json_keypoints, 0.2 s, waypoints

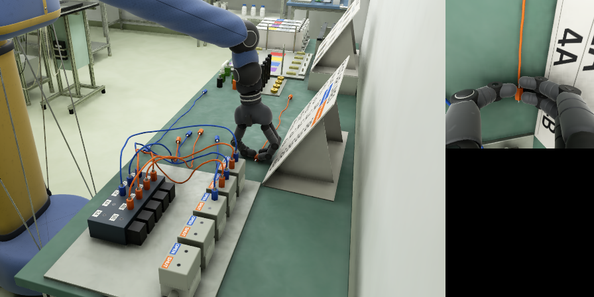R 1023 -194 6, 18 -1 -98, 98 -9 19, 5, tips 0 -17 157, 15 8 160, -15 14 160. Camera 1176 -1233 622, -22 84 -49, 97 26 2
{"arm": {"points": [1000.9, -192.3, 123.9, 1010.9, -193.0, 3.6, 1035.1, -195.1, 8.2], "thumb": [0.0, -16.6, 157.5], "index": [15.2, 7.5, 160.0], "middle": [-15.2, 13.6, 159.7]}}

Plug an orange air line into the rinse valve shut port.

{"arm": {"points": [1000.6, -192.3, 142.6, 1013.0, -193.1, 22.8, 1032.6, -194.8, 26.5], "thumb": [0.0, -14.2, 156.6], "index": [15.2, 5.9, 158.6], "middle": [-15.2, 11.7, 158.8]}}
